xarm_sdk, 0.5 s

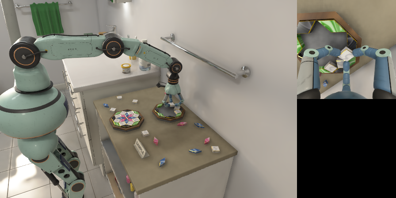R 675 -134 26, 0 0 -100, 98 17 0, 33, tips 0 -24 132, 22 12 131, -21 12 133. Base. Camera 70 -1093 732, 37 78 -51, 90 -43 -1
arm.set_servo_cartesian([675.1, -133.6, 26.3, -179.9, 0.1, 100.1])
arm.set_gripper_position(197)
arm.move_thumb(0.0, -24.3, 132.2)
arm.move_index(21.7, 12.1, 131.3)
arm.move_middle(-21.3, 11.9, 132.5)
base.move(0.0, 0.0, 0.0)

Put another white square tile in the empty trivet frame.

arm.set_servo_cartesian([679.6, -131.3, 25.3, -179.9, 0.1, 100.1])
arm.set_gripper_position(108)
arm.move_thumb(0.0, -20.2, 130.1)
arm.move_index(15.3, 9.7, 127.7)
arm.move_middle(-14.6, 8.8, 129.6)
